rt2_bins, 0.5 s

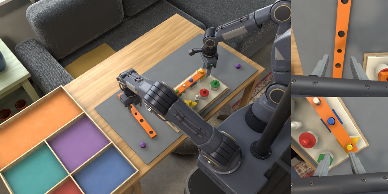R 418 -135 113, 1 0 -100, 86 -51 0, 44. L 517 267 81, 0 0 -100, -11 -99 1, 50. Base. Camera -159 672 1233, 48 -34 -81, -65 -75 -7

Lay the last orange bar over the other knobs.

0 116 80 127 129 128 57 154 127 127 106 128 128 128 139 128 128 128
